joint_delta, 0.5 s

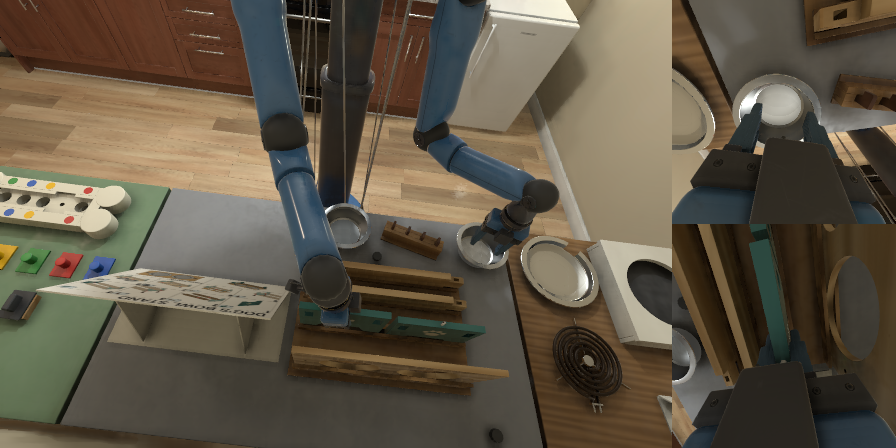R joints -22 42 53 14 -89 -67, 625 65 137, 0 25 -97, 100 0 0, 19. L joints 40 3 106 2 -109 -60, 369 450 98, 3 -2 -100, -35 -94 1, 59. Torso joints 796. Base. Camera 811 9 833, -52 1 -86, -10 99 8

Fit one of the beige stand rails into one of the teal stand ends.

R523371844505335683481 L410572451574490416489 B500500500
